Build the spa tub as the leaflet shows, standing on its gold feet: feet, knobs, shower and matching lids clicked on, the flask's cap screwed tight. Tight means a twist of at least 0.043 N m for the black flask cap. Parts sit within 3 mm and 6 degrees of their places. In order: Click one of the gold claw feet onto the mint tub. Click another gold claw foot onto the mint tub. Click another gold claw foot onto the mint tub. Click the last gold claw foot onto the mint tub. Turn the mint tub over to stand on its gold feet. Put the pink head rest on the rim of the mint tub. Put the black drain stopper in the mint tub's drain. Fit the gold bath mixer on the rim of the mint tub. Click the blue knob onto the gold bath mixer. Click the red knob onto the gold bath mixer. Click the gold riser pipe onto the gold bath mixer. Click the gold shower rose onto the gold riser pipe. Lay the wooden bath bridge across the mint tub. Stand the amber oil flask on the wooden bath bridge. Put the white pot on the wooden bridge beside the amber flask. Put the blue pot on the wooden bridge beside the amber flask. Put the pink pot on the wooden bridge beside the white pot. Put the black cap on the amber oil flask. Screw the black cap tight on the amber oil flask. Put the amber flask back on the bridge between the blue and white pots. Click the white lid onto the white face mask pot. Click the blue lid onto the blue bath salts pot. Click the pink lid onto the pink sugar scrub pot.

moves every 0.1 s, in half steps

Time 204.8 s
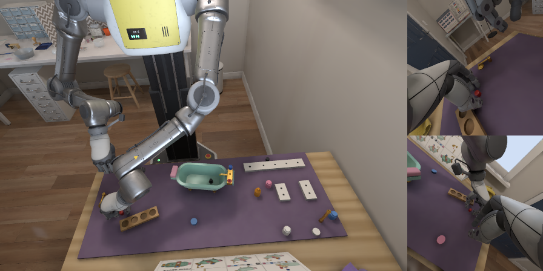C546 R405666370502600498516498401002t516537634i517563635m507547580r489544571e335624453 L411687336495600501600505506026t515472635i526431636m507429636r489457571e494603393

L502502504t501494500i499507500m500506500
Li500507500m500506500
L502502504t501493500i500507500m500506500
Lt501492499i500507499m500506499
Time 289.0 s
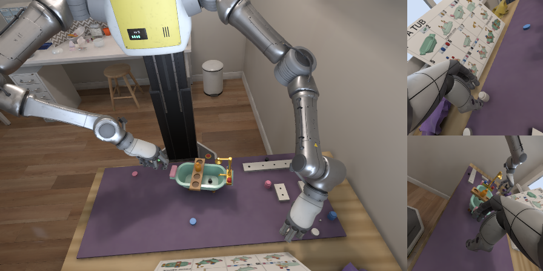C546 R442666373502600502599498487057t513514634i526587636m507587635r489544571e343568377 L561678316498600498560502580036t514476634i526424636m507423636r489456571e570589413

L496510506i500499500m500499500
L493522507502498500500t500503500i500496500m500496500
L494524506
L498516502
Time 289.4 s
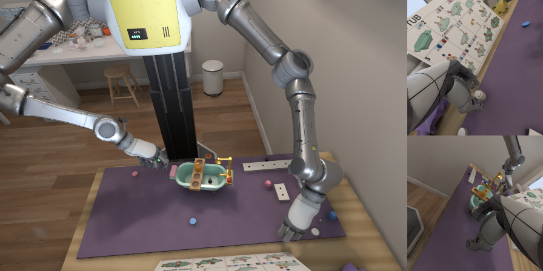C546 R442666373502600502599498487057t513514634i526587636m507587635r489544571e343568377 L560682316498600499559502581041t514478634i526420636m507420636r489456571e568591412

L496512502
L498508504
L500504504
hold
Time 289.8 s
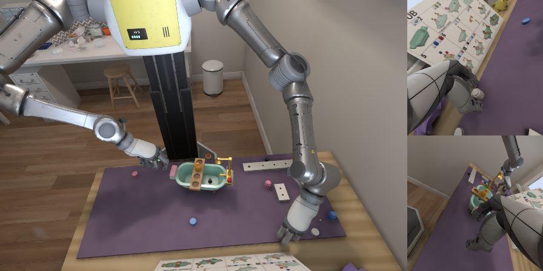C546 R442666373502600502599498487057t513514634i526587636m507587635r489544571e343568377 L560685316498600499559502581043t514478634i526420636m507419636r489456571e565592411

hold
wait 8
Lt501495500i500505500m500505500
Lt501494500i500506500m500506500
Lt501494500i500506500m500506500
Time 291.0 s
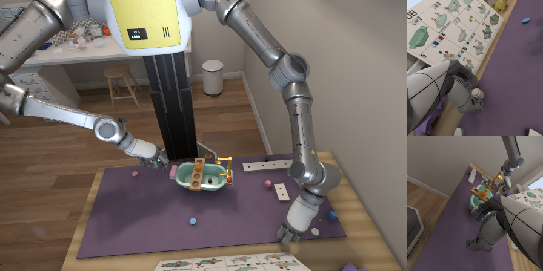C546 R442666373502600502599498487057t513514634i526587636m507587635r489544571e343568377 L560685316498600499559501581035t514475634i526424636m507423636r489456571e565592411

Lt501495500i500506500m500506500
Lt501496500i500506500m500506500
Lt501496500i500506500m500506500
Lt501496500i500506500m500506500
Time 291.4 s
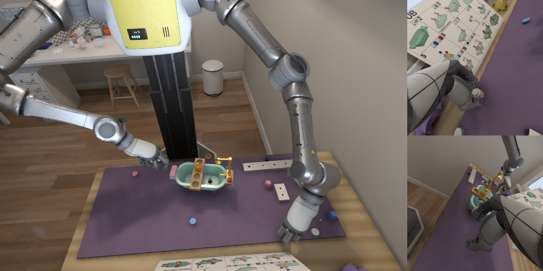C546 R442666373502600502599498487057t513514634i526587636m507587635r489544571e343568377 L560685316498600499559501581023t515469634i526431636m507431636r489456571e565592411

Lt501496500i500506500m500506500
Lt500501500i500507500m500502499
L498496504t500497499i499502499m500503498
Lt501492498i499503498m500504498r500500499
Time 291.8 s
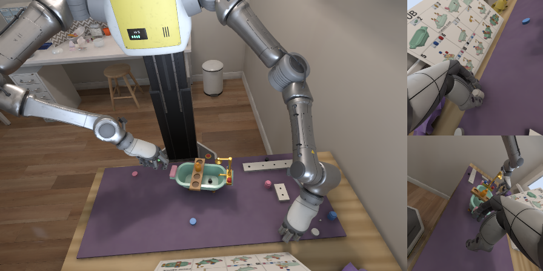C546 R442666373502600502599498487057t513514634i526587636m507587635r489544571e343568377 L560685316498600499559502581019t515470635i526436636m507434635r489456571e565592411

Lt501488497r500500497
Lt501490498
Lt501491498i499504499r500500497
Lt501492498m500505498r500500497
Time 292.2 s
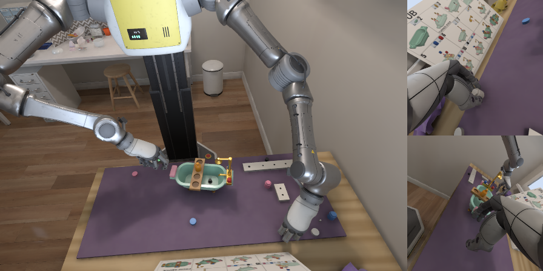C546 R442666373502600502599498487057t513514634i526587636m507587635r489544571e343568377 L560685316498600499559501581017t516467634i526435635m507434636r489456568e565592412

Lt501492498r500500497
hold
L498492502t501492498r500499497
L498488504
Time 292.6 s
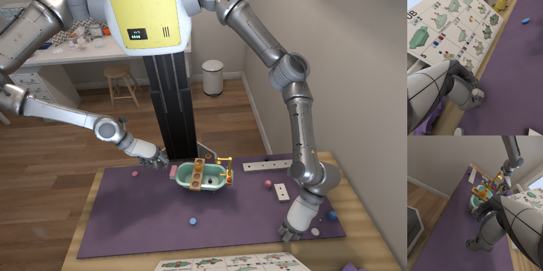C546 R442666373502600502599498487057t513514634i526587636m507587635r489544571e343568377 L560685316498600499559501581017t516468634i526435636m507434636r489456565e566592412

L498480504500502500500
L498472504500504500500t501492498r500499498e510482497
L494458506498510500500
L485448509500518500500
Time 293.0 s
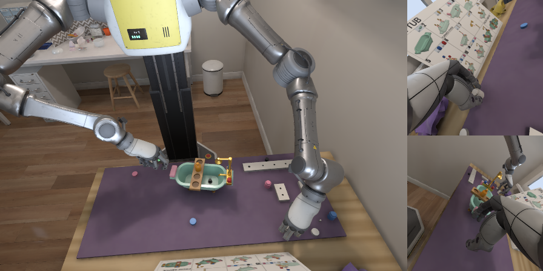C546 R442667373502600502599498487057t513514634i526587636m507587635r489544571e343568377 L560679317498600499562502578017t516468634i526435636m507434636r489454562e570589413

L470440518500524500500t501491498r500499499
L452434528500530500500t501490497
L435434541500534502500t501489497i499505498m500506498r500499499
L422438548502536502500t501488497
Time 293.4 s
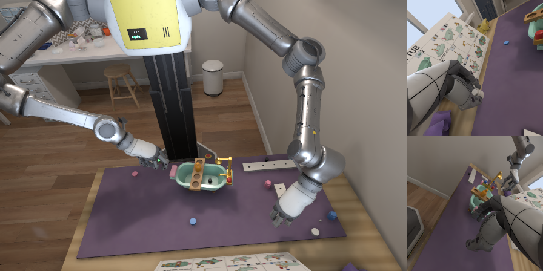C546 R442666373502600502599498487057t513514634i526587636m507587635r489544571e343568377 L550666322499600499577502564017t516467634i526435635m507434636r489453561e577582417

L412444551502538500500t501488497i499506498e518472505
L408454553502538500500t501488497e510478499
L405462555502536502500t501489497e504486496
L405468559502536502500t501489497e500492496
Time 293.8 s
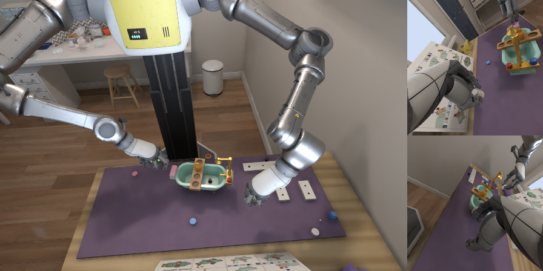C546 R442667373502600502599498487057t513514634i526587636m507587635r489544571e343568377 L532657333499600499591501540017t516467634i526435635m507434636r489453561e581577420

L403470558502536502500t501489497e497496492
L401476558502536502500t501489497i499505499e489502485
L399482556502536502500t501489497e483508481
L399488556500536500500t501489497e478512474
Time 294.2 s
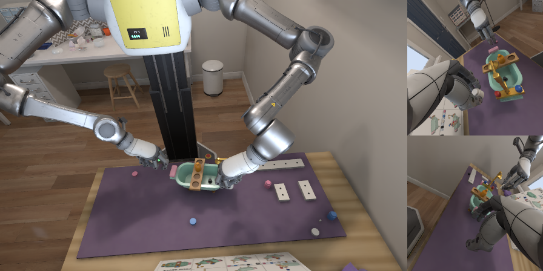C546 R442666373502600502599498487057t513514634i526587636m507587635r489544571e343568377 L511652345498600500599502515017t516467634i526435636m507434636r489453561e580576418

L401494556500536500500t500489497m499507497
L405498557502538500500t500490498m499506498
L414504551502538502500t500489497m499506497
L430512543502534502500t500488497
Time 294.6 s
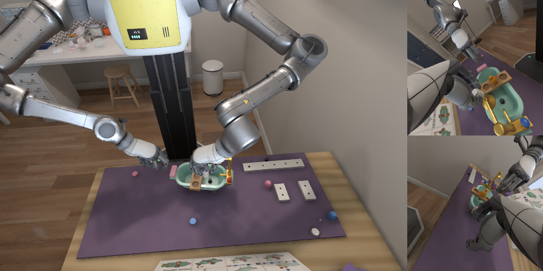C546 R442666373502600502599498487057t513514634i526587636m507587635r489544571e343568377 L491652356499600500599501487017t516467634i526435636m506434636r489453561e574580412

L452518528500528500500t500488496
L473520516500520500500t500490497m500505498
L489520509500512500500t500490497
L496518504t500492498i500504498
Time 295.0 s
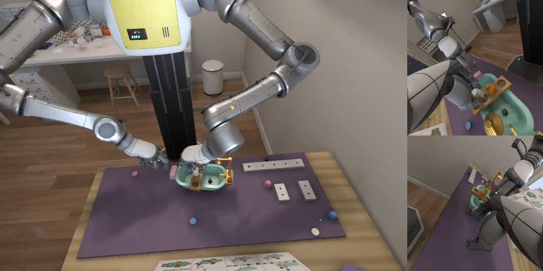C546 R442667373502600502599498487057t513514634i526587636m507587635r489544571e343568377 L484656360499600501596502472017t516467634i526435636m506434635r489453561e569584409

L500514502t500492498i500504499m500504499
L500508502t500492498
Lt500492498i499503499
Lt500492498m500505498
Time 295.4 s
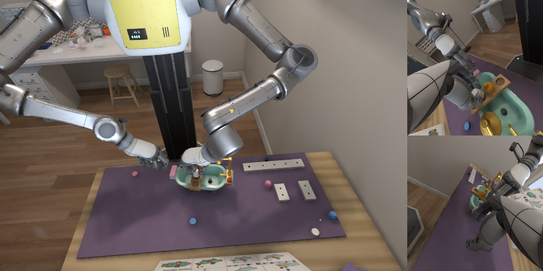C546 R442666373502600502599498487057t513514634i526587636m507587635r489544571e343568377 L484659360499600501596501471017t516467634i526435636m506433636r489453561e568585409

Lt500492498
Lt500492498
Lt500492498
Lt500492498
Lt500492498
Lt499492498
Lt499492498
Lt499492498
L500500502t499492498
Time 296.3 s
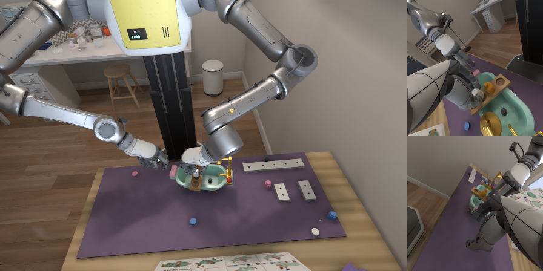C546 R442666373502600502599498487057t513514634i526587636m507587635r489544571e343568377 L484659360499600501596501471017t516467634i526435635m506434636r489453561e568585409

Lt499492498
L500500502t499492498
Lt499492498
Lt499492498
L500498502t499492498
Lt499492498
L502504502t499492498
L504508502t499492498
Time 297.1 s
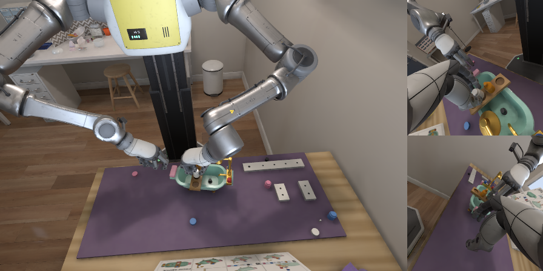C546 R442666373502600502599498487057t513514634i526587636m507587635r489544571e343568377 L484659360499600501596501471017t516467634i526435635m506434636r489453561e568585409

L502508502t499492498
L500504502t499492498
L498502502t499492498
L496502502t499492498
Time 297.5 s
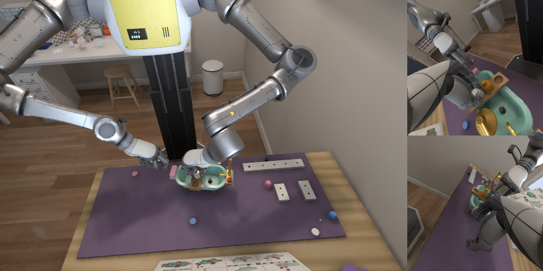C546 R442666373502600502599498487057t513514634i526587636m507587635r489544571e343568377 L485661360499600501596501471017t516467634i526435635m506434636r489453561e568586409

L498500502t499492498
L502500500t499492498
L502500502t499492498
Lt499492498
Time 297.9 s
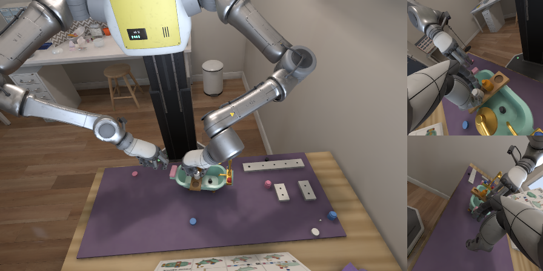C546 R442666373502600502599498487057t513514634i526587636m507587635r489544571e343568377 L485661360499600501596501471017t516467634i526435635m506434636r489453561e568586409

Lt499492498
L498500504t499492498
Lt499492498
Lt499492498
L500498500t499492498
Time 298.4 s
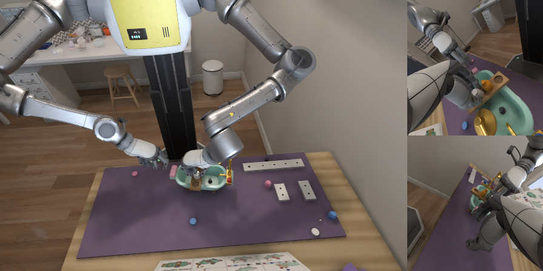C546 R442666373502600502599498487057t513514634i526587636m507587635r489544571e343568377 L485662360499600501596501471017t516467634i526435635m506434636r489453561e568586409

Lt499492498
L500498502t499492498
Lt499492498
Lt499492498
L500502502t499492498
L500504502t498492498
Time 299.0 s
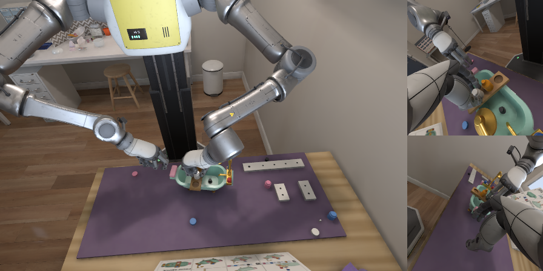C546 R442666373502600502599498487057t513514634i526587636m507587635r489544571e343568377 L485662360499600501596501471017t516467634i526435635m506434636r489453561e568586409

L498504502t498492498
Lt498492498
L500500502t498492498
Lt498492498
Lt498492498
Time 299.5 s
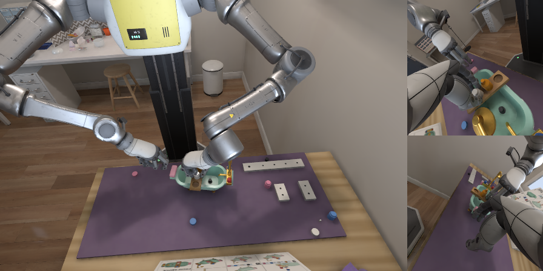C546 R442666373502600502599498487057t513514634i526587636m507587635r489544571e343568377 L485663360499600501596501471017t516467634i526435635m506434636r489453561e567587409

Lt498492498
Lt498492498
Lt498492498
L500500502t498492498
Lt498492498
L500502502t498492498
Lt498492498
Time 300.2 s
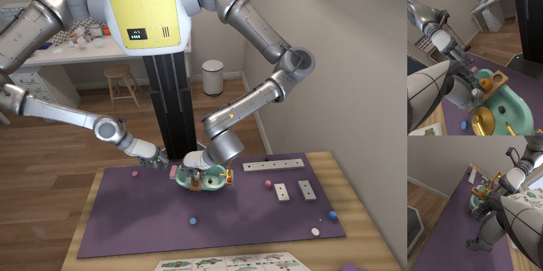C546 R442666373502600502599498487057t513514634i526587636m507587635r489544571e343568377 L485663360499600501596501471017t516467634i526435635m506434636r489453561e567587409

Lt498491498i499504499
Lt498490497
Lt498489497i499505499m500506498
Lt499491498i499504499m500504499
Lt499497500i500501500m500502500
L500500504t500501500i500499500m500499500
hold
L500500502t500501500i500499500m500499500
Lt500501500i500499500m500499500
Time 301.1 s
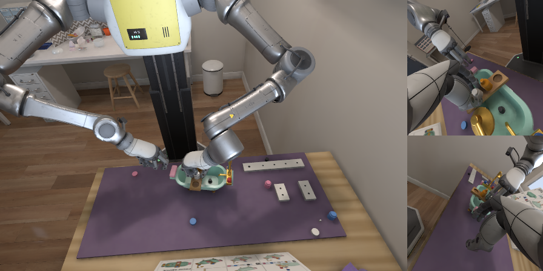C546 R442667373502600502599498487057t513514634i526587636m507587635r489544571e343568377 L485663360499600501596501471020t515469634i526434636m506432636r489453561e567587409

Lt500503500i500496500m500497500
Lt499506500i500491500m500492500r500501503
Lt499507500i500491500m500492500r500501505
Lt499504500r500501506
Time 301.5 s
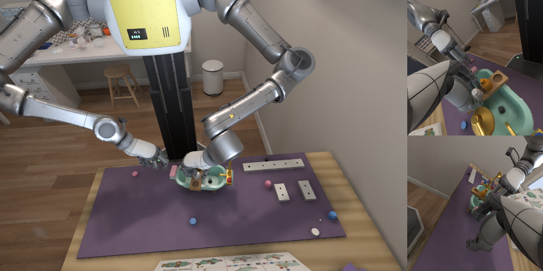C546 R442666373502600502599498487057t513514634i526587636m507587635r489544571e343568377 L485663360499600501596501471034t514475634i526425636m506424636r489454564e567587409

Lt500501500r500501506
Lr500502505
Lr500502504
hold
hold
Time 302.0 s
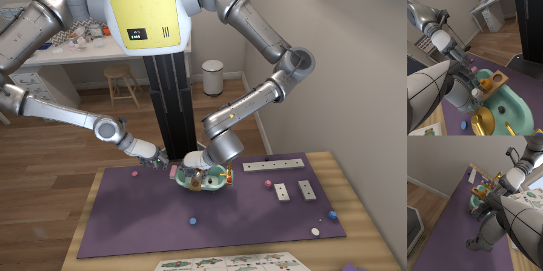C546 R442666373502600502599498487057t513514634i526587636m507587635r489544571e343568377 L485663360499600501596501471036t514475634i526424636m506423636r489457571e567587409

hold
L500496502
L500486502
L500474502
L500456502
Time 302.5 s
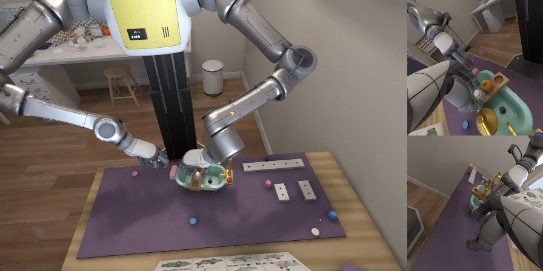C546 R442666373502600502599498487057t513514634i526587636m507587635r489544571e343568377 L485659360499600501596501471036t514475634i526424636m506423636r489457571e568586409

L500438502502498500500e513464489
L506428500502488500500
L514424499500476500500
L533426495500468500500
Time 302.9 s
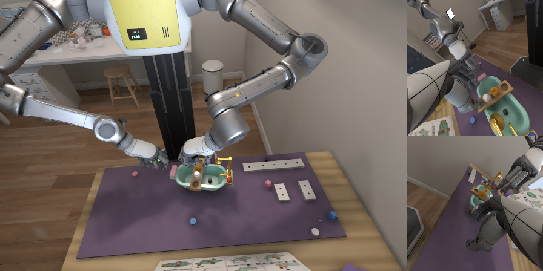C546 R442667373502600502599498487057t513514634i526587636m507587635r489544571e343568377 L487644360499600501599501483036t514475634i526424636m506423636r489457571e574578410

L551432488500464500500
L566444483500462500500
L576456482500462500500
L586466479500462502500
